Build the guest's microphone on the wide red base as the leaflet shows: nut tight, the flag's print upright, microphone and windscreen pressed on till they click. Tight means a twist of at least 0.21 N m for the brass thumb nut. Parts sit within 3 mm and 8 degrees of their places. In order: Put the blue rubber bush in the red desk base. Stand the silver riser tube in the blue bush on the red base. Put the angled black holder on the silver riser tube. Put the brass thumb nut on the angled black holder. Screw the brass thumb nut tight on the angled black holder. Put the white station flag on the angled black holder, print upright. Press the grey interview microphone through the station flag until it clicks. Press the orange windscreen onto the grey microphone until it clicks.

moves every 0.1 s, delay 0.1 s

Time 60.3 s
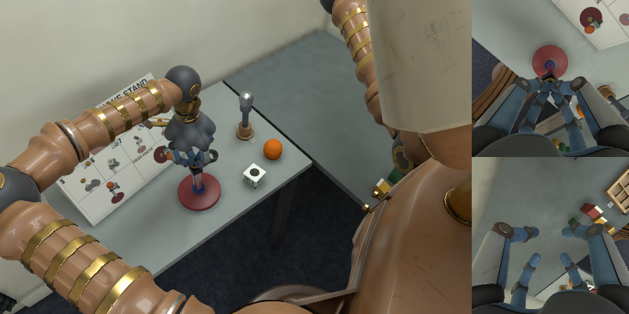C554 R665676446500600500414500449070t500455679i545500679m500545679r455500679e562603450 L467696394500600500456500590008t500512676i512499675m501484678r485501678e410609308

L498502499500547500500t500499500i498500499m499508496r507499496
L498502499500547501500
L498502499501547501500i499501499
L498502499501547500500t500501500i499501500m499507496r506499497
L498502500500547500500i500501500m499506497r505499497
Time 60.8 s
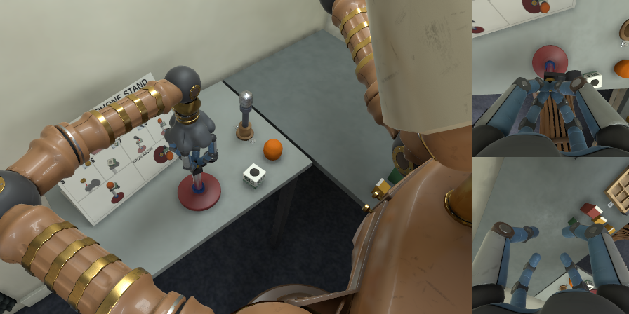C554 R665676446500600500414500449070t500455679i545500679m500545679r455500679e561603450 L467696393500600500535500594008t500512676i512499675m501484678r485501678e410611307

L498502500500546500500i500501500
L499502500501546500500
L500502500501547500500i498501499m500507496r507499496e501509503
L500502500500547500500t500499500i497500499m500508496r508499496
L500502501501547500500i496500498m500509495r509499495
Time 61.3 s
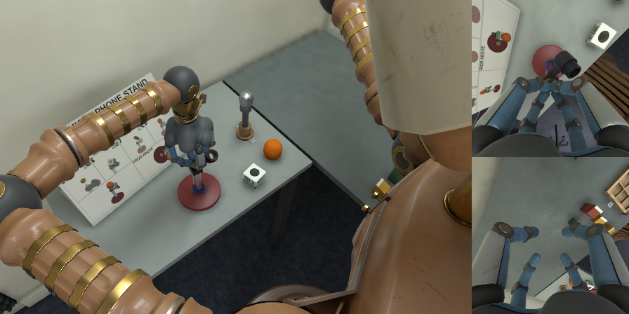C554 R664676446500600500414500449070t500455679i545500679m500545679r455500679e561603450 L467696393500600499595500532008t500512676i512500675m500485678r485501678e409613307

L501502500501547500500
L501502500500547500500
L501502500500547500500i498501499m500508496r508499496
L501502500501547500500
L502502500501547500500
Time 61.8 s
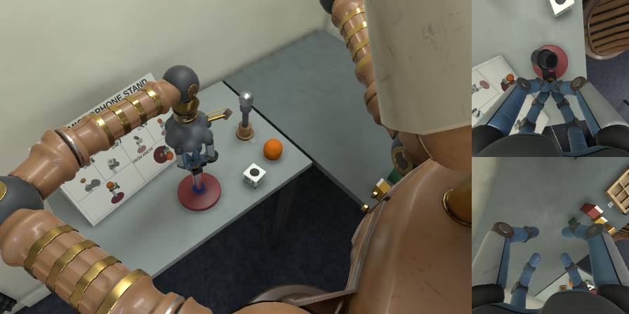C554 R664676446500600500414500449070t500455679i545500679m500545679r455500679e562603450 L466696394500600500585500447008t500512676i511499675m500484678r485501678e409614307

L502502499500547500500t500501500i499501499m500507496r507499496
L502502499500547500500
L502502499500547499500i500501500r506499497
L502502498500547499500t500499500i498501499m499508496r508499496
L502502498500547500500t500498499i496500497m499510494r510499494
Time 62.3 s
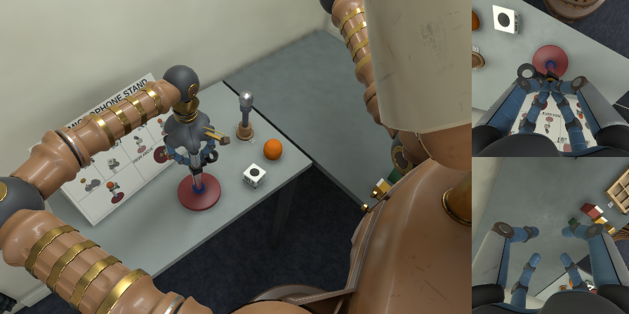C554 R665676446500600500414500449070t500455679i545500679m500545679r455500679e562603450 L466697394500600500512500401008t500512675i512500675m501485678r485501678e409615307

L502502498500544500500t500497499i495500497m499511494r511499494
L502502497500528500500e500508501
hold
Lm499510494
Lt500499500i497501499m499510495r509499495
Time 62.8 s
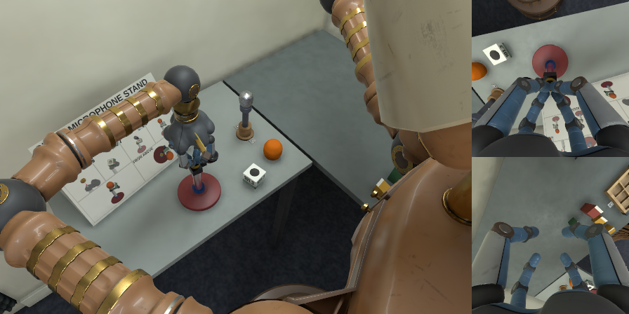C554 R665676446500600500414500449070t500455679i545500679m500545679r455500679e562603450 L467697394499600500470500404007t500511675i511499675m501485678r485501677e409616307

L502501497m499509495
L502498497i498501499r508499496
L501495497499498499500t500501500m499508496
L501494497500481499500i499501499m499507496r507499496
L501496497500463500500t500505503i506501504m500499501r498499501
L501499498500456500500
L500500499500455500500i504500503
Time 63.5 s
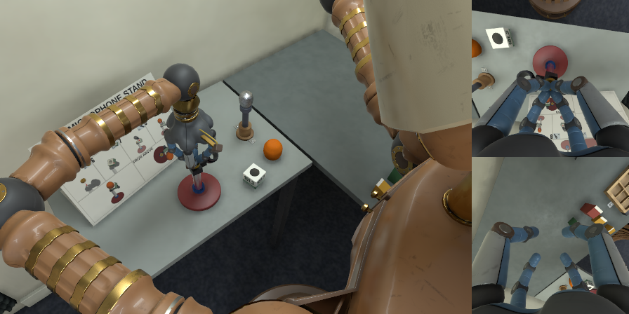C554 R665676446500600500414500449070t500455679i545500679m500545679r455500679e562603450 L467695394500600500517500401011t500515678i515500678m500485678r485500678e409615307

L500499499500454500500m500498501r498500501
L500499499500454500500
L500499498500455500500
L500499498501455500500
L500499498501454500500
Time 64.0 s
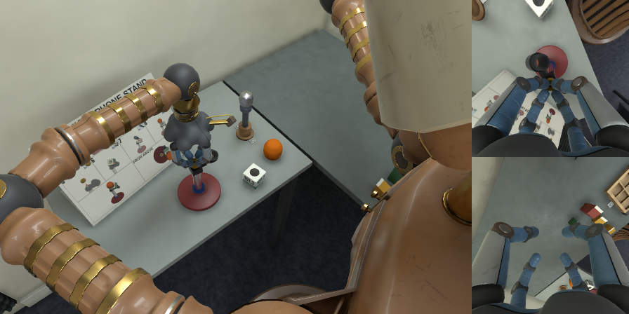C554 R665676446500600500414500449070t500455679i545500679m500545679r455500679e562603450 L467695394500600500587500451014t500516679i516500679m500484679r483500678e410613307

L500499498500454500500
L500500499500455500500
L500500499500455500500
L500499498500454500500e501502502
L501498498501454500500
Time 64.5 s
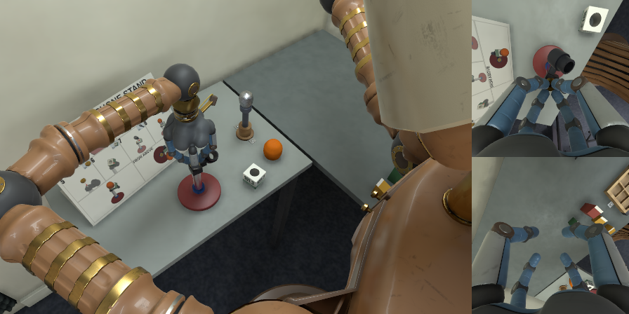C554 R665676446500600500414500449070t500455679i545500679m500545679r455500679e562603450 L467695394500600500592500538014t500516679i516500679m500484679r483500678e410611307

L501499498501454500500
L500499499500455500500
L500499499500455500500
L500499499501454500500
L500500498501454500500
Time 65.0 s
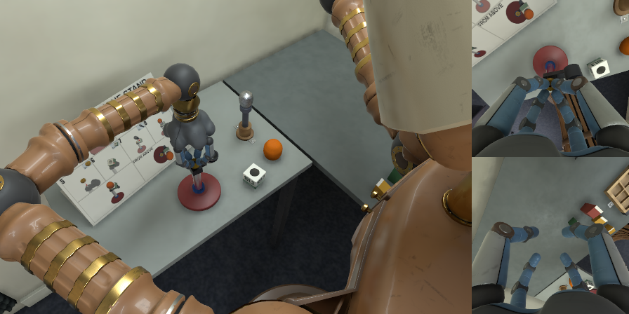C554 R665676446500600500414500449070t500455679i545500679m500545679r455500679e562603450 L467695394500600500528500596014t500516679i516500679m500484679r483500678e410609307

L500500498500455500500
L500499498500455500500
L501499499500454500500
L501499499500454500500
L500499499500455500500
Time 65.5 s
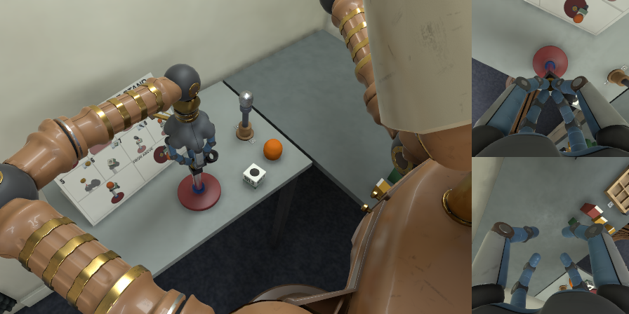C554 R665676446500600500414500449070t500455679i545500679m500545679r455500679e562603450 L467695394500600500443500582014t500516679i516500679m500484679r483500678e411606308

L499499498500455500500
L500499498500454500500
L500499499500454500500e501499502
L500502499500465500500
L500507498500484500500
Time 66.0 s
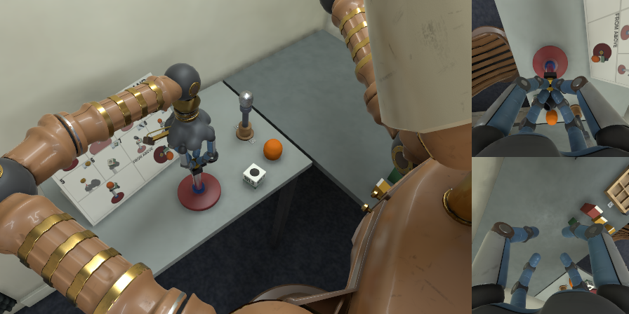C554 R665676446500600500414500449070t500455679i545500679m500545679r455500679e562603450 L467696394500600500401500514014t500516679i516500679m500484679r483500678e411604308

L500507498500507500500
L500505498500530500500
L500505498500543500500
L500505499500547500500
L500505499500547500500m501498501
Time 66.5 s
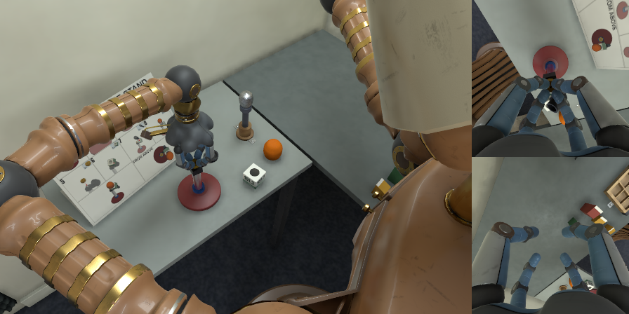C554 R665676446500600500414500449070t500455679i545500679m500545679r455500679e561603450 L467697394500600500422500562013t500517679i516500678m500484678r483500678e411606308

L500505498501547500500i501500501r500499501
L500505498501547500500
L500505498500547500500t500501500i501500501
L500505499500547500500
L499505499500547500500
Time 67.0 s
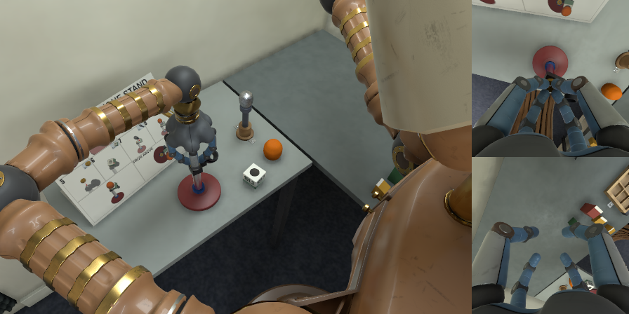C554 R665676446500600500414500449070t500455679i545500679m500545679r455500679e562603450 L467696394500600500499500600015t500517679i517499679m500483678r484500679e410608308

L499505498500547500500m500499501
L499505498500547500500
L500505498500547500500t500499500i501501501
L500505499500547500500
L500505499500547499500e498512499
